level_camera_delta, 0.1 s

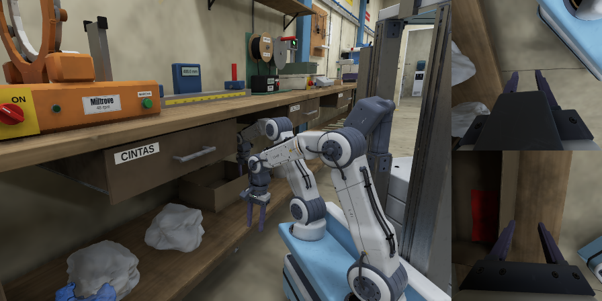R 90 523 1380, 5 96 27, 79 13 -60, 50. L 89 519 856, -7 100 5, 81 9 -58, 36. Camera 707, -1 26 96, 100 3 0

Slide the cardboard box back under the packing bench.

done
